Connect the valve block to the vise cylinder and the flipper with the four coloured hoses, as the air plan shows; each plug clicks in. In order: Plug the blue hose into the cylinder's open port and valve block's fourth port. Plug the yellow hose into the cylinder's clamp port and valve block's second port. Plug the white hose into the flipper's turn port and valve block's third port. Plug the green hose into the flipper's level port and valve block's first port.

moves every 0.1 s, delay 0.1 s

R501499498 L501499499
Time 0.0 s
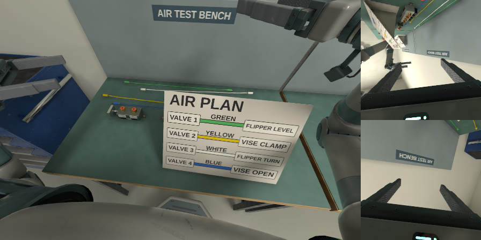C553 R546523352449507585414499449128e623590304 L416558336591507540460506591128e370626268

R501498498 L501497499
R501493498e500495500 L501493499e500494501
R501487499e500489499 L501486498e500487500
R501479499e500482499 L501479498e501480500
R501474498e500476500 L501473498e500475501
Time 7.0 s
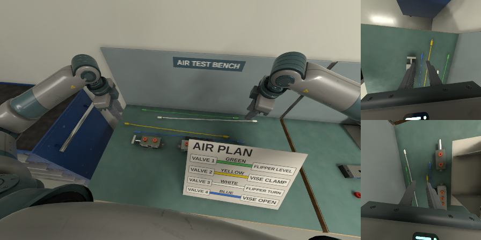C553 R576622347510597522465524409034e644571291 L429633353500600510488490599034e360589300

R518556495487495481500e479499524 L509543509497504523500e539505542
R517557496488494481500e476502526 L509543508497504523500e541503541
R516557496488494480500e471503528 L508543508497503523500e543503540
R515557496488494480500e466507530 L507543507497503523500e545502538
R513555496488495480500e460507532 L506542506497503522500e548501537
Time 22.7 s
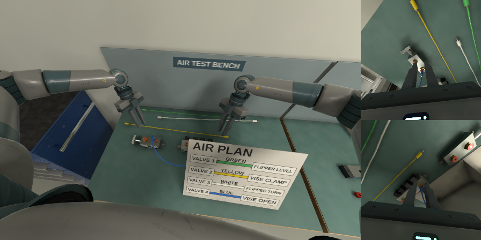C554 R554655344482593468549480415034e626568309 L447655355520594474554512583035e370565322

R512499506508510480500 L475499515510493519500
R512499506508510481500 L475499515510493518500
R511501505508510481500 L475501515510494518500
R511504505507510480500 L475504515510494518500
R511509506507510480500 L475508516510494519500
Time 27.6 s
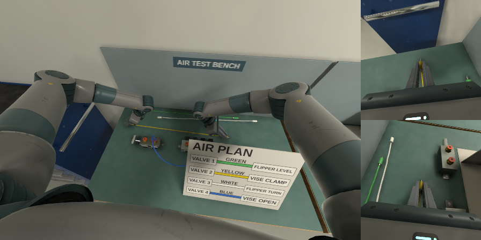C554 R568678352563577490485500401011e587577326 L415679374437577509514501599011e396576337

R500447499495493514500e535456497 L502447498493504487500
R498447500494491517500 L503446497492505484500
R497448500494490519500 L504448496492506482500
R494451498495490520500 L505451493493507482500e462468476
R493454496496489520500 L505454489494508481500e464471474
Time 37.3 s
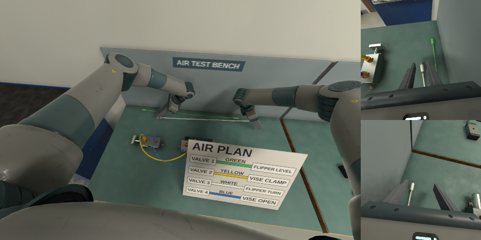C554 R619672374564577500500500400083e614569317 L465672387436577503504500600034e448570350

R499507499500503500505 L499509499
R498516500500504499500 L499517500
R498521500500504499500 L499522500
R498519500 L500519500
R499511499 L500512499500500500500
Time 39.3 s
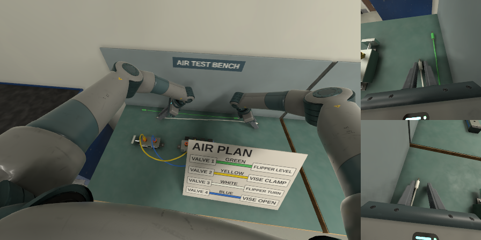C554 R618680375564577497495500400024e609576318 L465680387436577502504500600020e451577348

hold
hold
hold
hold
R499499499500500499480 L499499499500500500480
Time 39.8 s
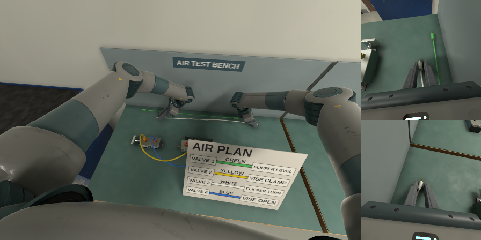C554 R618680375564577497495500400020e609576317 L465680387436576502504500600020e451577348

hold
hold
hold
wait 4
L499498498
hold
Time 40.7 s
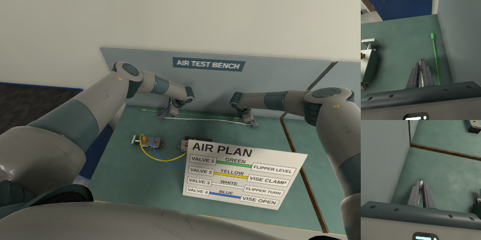C554 R618680375565576497495500400011e608576318 L465680387435576502504500600011e451577348

hold
hold
R499482497500499502500 L500482497500501498500
R499465494499499505500 L500466495498502496500
R499450489498497510500 L500451490495504492500
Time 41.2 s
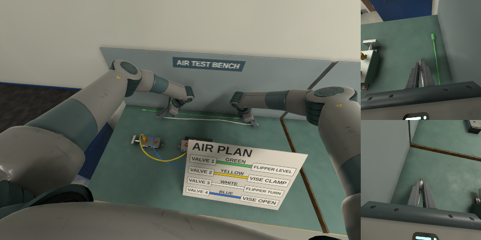C554 R618678374564577497496500400011e609575317 L465677387436577503505500600011e450575348

R497447483496496514500 L500448483492506488500e459452507
R497446478495495517500 L502447479491508485500e453454504
R497447476495494519500 L505448476490509483500e449457499
R498450474496494521500 L508451474491510482500
R499453474498493521500 L511453474492511481500
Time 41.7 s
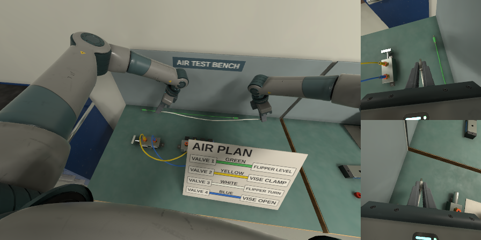C554 R617656367545589497504495400011e628557308 L467655380453588500517509598011e431555351

R500457473499493521500 L515458473493512481500
R500461473500492521500 L518461473493512481500
R500465473500492521500 L521466472494512481500
R500469473501492521500 L522470472494512481500
R498474473500491521500 L524475472495513481500
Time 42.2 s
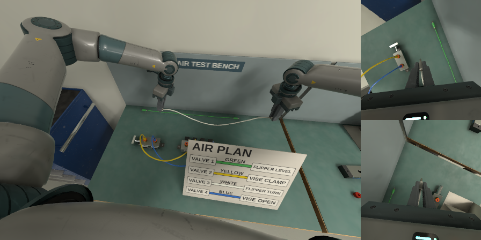C554 R618639356516599500517497401011e648547288 L474639369480598498537510592011e412545347

R495477473500490521500 L527479472494513481500
R491482474500490520500 L531483471494514482500e487502495
R488486475499490520500e514505471 L535487471493514483500
R483491476498490519500e509506480 L539491471492514483500
R479494476496490519500e506506486 L542495471491514483500
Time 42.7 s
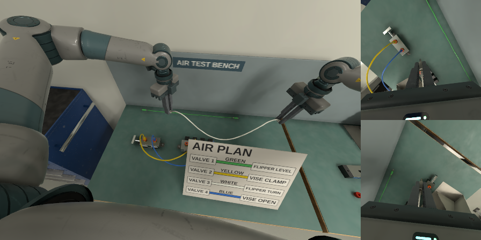C553 R615630345486599500531504405011e659547270 L488630357505599491557504582011e403543344

R475498476495490519500e503508493 L545499470490514483500
R472500477495490519500 L546500470490514484500
R470504478494490519500 L547504470489513484500
R469509478494490519500 L546509470488513485500
R468518479492491519500 L543519471487512485500
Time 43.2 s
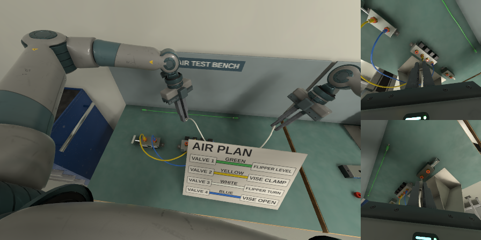C553 R603631334457589486545508411011e661552265 L510631344526592471575499567011e409555347

R467527480490491518500 L539528473486512486500
R468534484489492517500 L535535477485511486500
R470537488488493516500 L531538482484510487500
R473540493488494515500 L528541486483509488500
R476543496488495514500 L524543490484507489500
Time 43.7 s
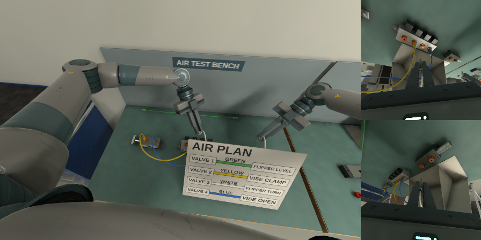C554 R591644328440574468553506415011e657562272 L524644335536578448584498554011e418572347

R483543497489497510500e472538536 L516543493486505493500
R489540497490498505500 L508540496489502497500
R495526498494499502500 L502527497
R497512498
L499503498500500500500
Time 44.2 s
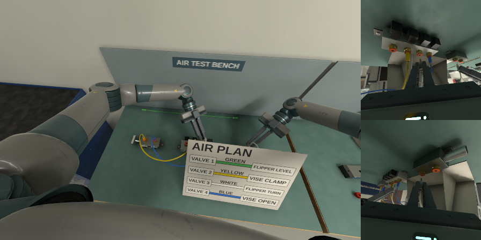C554 R585660327434560456556500417011e647576284 L530660333538564433587500550011e430592342

hold
hold
hold
R499499500
hold
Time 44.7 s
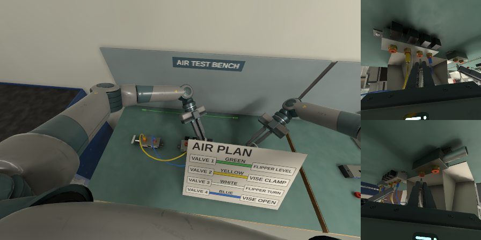C554 R585660327434560456556500417011e646577284 L530661333538564433587500550011e430593343

L498499500
hold
hold
hold
R499502499 L499501500
R498504499 L499504499
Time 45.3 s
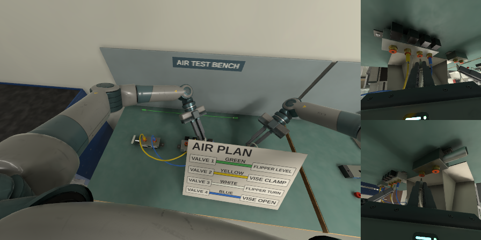C554 R585660327434561456556500417011e646577284 L530661333538564433587500550011e430593343

R498507499 L499507499
R498508499 L499509499
R499510499 L498511499e505504499
R499512499 L498513499
R499514499 L499514499
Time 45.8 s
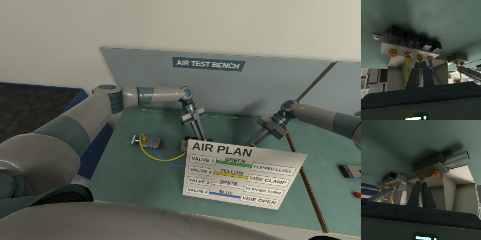C554 R585664328434560456556501417011e645579285 L530664333538564433587500550011e432594342

R499516499500500499500 L499516499
R499515499 L499515499
hold
R499505499 L499504500
R499499499 L499498500
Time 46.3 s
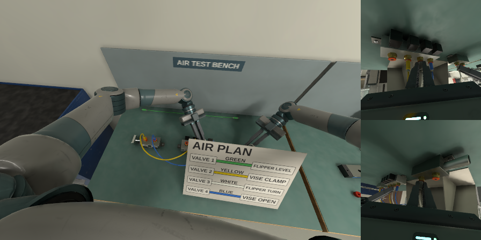C553 R586666329433559455556501417011e644582288 L531666335539563432587500550011e434596343

R499498499 L499497499
hold
hold
hold
R499497499500500499511 L498497500500500500511
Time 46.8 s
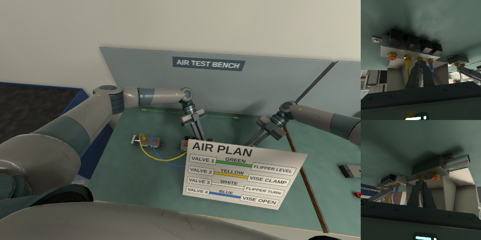C554 R585665327434560455556500417011e644580285 L530666333538564433587500550011e432595342

hold
R499498499500500500500
hold
R503495502501501497500 L497495503502498502500
R511488507503503491500 L493488511505496507500
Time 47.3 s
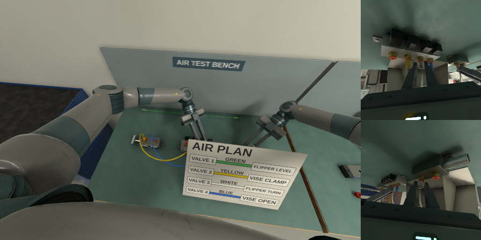C554 R585665327434560455556500417022e644580285 L530665334538564433587501550022e432595342

R517482511504504486500 L488482517509493512500
R518481512505505482500e510467498 L486480519511492515500
R516482513506506480500 L482481520511491516500
R514483516506506480500 L476483522511491517500
R511487519506506480500 L468486525512490517500
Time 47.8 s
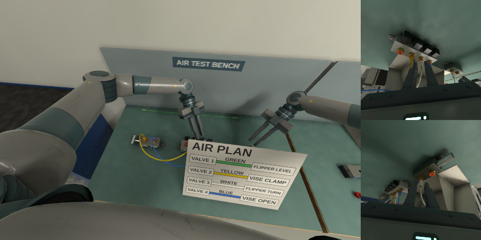C554 R592659333447577464549494413022e649569284 L525659341531579447580509560022e428582346

R506490521506506480500 L461490525512491517500
R501494520506506479500 L453494524512491517500e485464505
R497496516506506479500 L448496521511491518500
R495498514506506479522 L445497518511491518522
R494498512506506480500 L443498515511491518500
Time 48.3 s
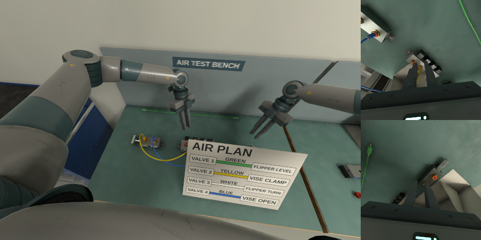C554 R594656341471592476538488408024e648559286 L506655351514593465567517573022e421566349

R494498511506506480530 L443499514512491517540
R494498512506506480500e480482526 L443499515512491517526e487487498
R495500514506506479525 L443500518512490517532e488480498
R495501517506506479500 L443502520512490518500
R495505520506506479514 L443504524512490518522
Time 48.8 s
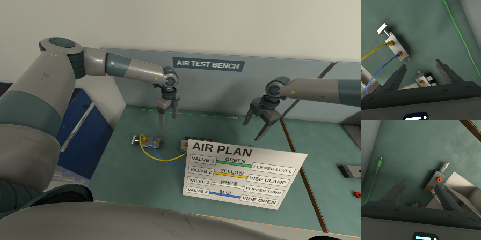C554 R592656347498599486525487404095e642551296 L482656359493598482550519584096e413557348

R496508522506505480500 L444508525511491518500
R496512525506505480500 L445512528511491518500
R497514528506506480500 L446515531511491518500
R497516531506506479500 L447517535512491518500
R497516534507506479500 L447517537512491518500e512507503
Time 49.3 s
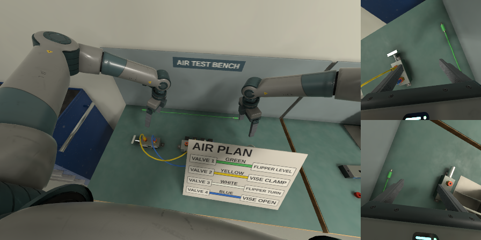C554 R591661358527596493513489401109e627550310 L458661371468595495532516593118e410553347

R497517534507505479500 L451517537512491518500e517512504
R498516533507505479500e444530528 L457517536512491518500e518523503
R499517531506506480500e445538522 L466518533512491517500e523532504
R501518528506506480500e444541518 L476518530512491517500e531534504
R501514521505504484500 L486514522510493514500
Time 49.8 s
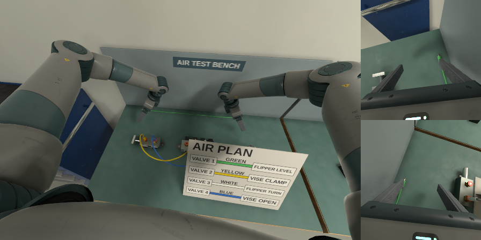C554 R590668373555584497501496400109e603560323 L439668386445583504516506599118e416559348

R501508510503502490500 L494508512507496509500
R501502503
hold
L501498498
hold
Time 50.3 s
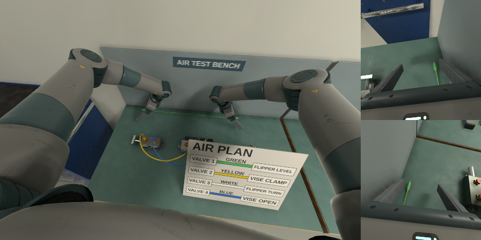C554 R590671377564577498498499400109e592568326 L436671391436577507510500599118e424566349

hold
hold
L502499499
R501499498
hold
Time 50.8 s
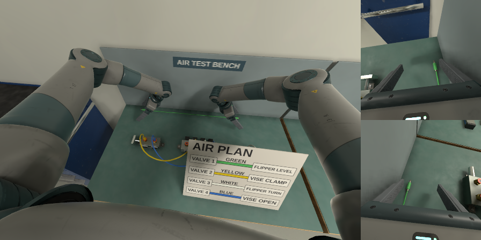C554 R590672377564577499498499400109e592568326 L436672391436577507510500599118e424566349

R501499498
hold
hold
R501504501 L501504502
R501509504501499500500 L502509505500499500500
R501514504 L502513504
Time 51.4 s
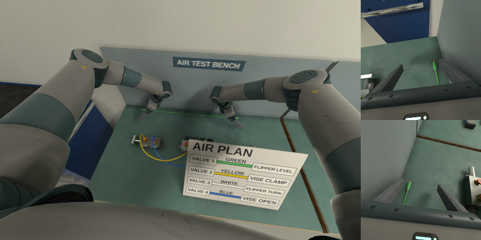C554 R590672377564577499498500400109e592568326 L437672392436577507510500599118e424566349

R501514502e494520498 L501515502
R500514500e496522496 L501514500
R500513498500500500470e496522496 L501512499500500500468
R500508498 L501508498
R499504498500500500460 L501504498500500500460
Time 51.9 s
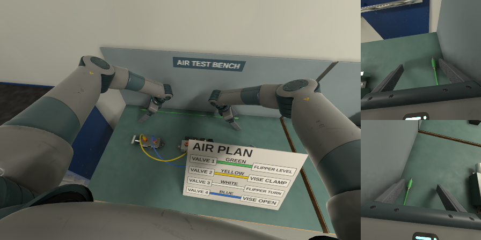C554 R590679378564577499499500400089e590575325 L437679393436577506509500600101e428572348

R497500499501500500471 L501501498500500500466
R496499499500500500460 L501499499500500500460
R496499499500500500470 L502499499500500500468
R497499499
hold
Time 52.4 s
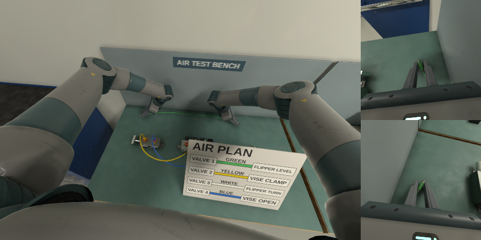C554 R589680378564577499499500400020e589577325 L438680393436577506509500600020e429573348

L501498498
R500499498500500500480 L501498498500500500480
hold
R500500499 L500499499
hold
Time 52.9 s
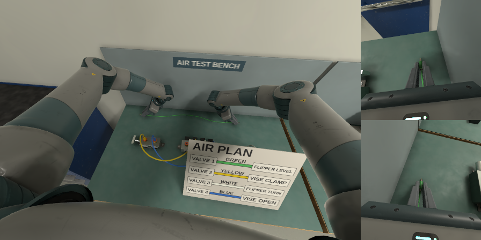C554 R589680378564576499499500400011e589577325 L438680393436577506509500600011e429573349

hold
hold
R500483497500499502500 L500482497500501499500
R499465494499499504500 L500464494498502496500
R500449489498497509500 L501449489496503491500
R500445481496496514500 L503445481493505487500
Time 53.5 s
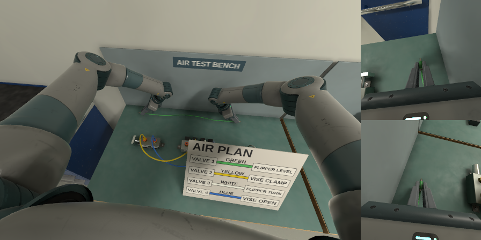C554 R588671377561579500501499400011e595569324 L438671391440580506512501599011e422564348

R502444475495495518500 L507444476492506483500
R504445472495494520500 L513445472492507481500
R508447471496494521500 L520448470493508479500
R512451470498493522500 L526451468494508479500
R516456469499493522500 L532455467494509479500
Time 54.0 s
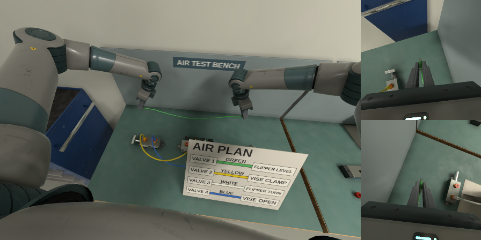C554 R591648366536593500511496401011e623550312 L444648380465593503524505597011e400547342

R519460468499492522500 L538460467495509479500
R520465468500491522500 L542465466496510479500e476488487
R519469468500491522500 L544470466496511478500e479493488
R518475468500490521500 L545475466496511478500e483498490
R517480469499490521500 L546480466495511479500e488502493
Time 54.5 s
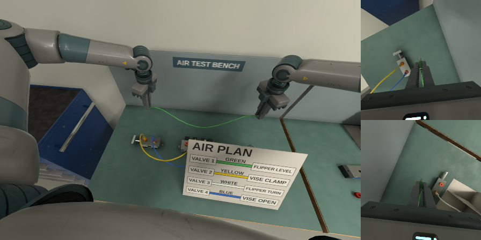C554 R598634355507600503524501403011e644544293 L460634368492600502538501592011e390542338

R515485469498490520500 L548485466495512479500
R514490470497490520500 L549490466494512480500
R512494470496489520500 L549495466492512480500
R511498471495489520500 L549498466491512480500
R508501470494489520500 L548501466490512480500e507523505
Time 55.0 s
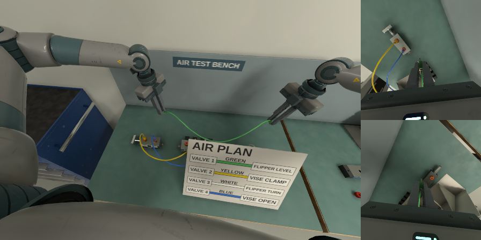C553 R604629342477597498538507408011e658547271 L480629355521597492553495584011e386544336

R504505471494490520500 L546505466489512481500
R499515472492490519500 L542515467488511482500
R495526473490491519500 L537527469487511483500
R491534478488491518500e492524518 L532536474485510484500
R488539483487492518500 L528540479484509484500
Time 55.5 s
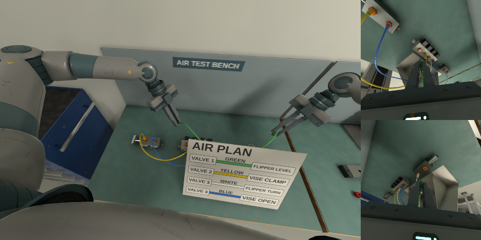C553 R605637329449583479550508414011e661556265 L500637340544584468567493574011e391562338

R485543490486493516500 L524544485483507485500
R485546494486494514500 L519546490484506487500
R488546496488496510500 L512546493486504492500
R493542497490498506500 L506541496489502496500e521537497
R496528497 L502528496493500499500
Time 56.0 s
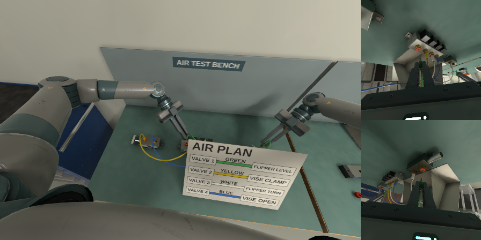C554 R600655326437567460556503417011e654569276 L508655336553567447572498569011e398582337

R498513497497500500500
L499503498
hold
hold
hold
